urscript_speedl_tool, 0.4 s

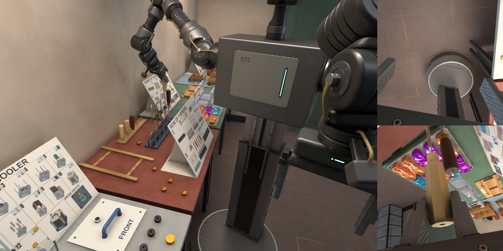R -131 405 1333, 38 79 48, -79 0 62, 27. L 216 281 260, 0 100 0, -83 0 56, 110. Camera 747, 2 47 88, 100 -3 0

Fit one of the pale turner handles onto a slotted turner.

speedl(in_tool([0.011, -0.003, 0.012, 0.00, 0.00, 0.00]), a=5) # right
rq_move(255) # right
speedl(in_tool([0.000, 0.000, 0.000, 0.00, 0.00, 0.00]), a=5) # left
rq_move(0) # left
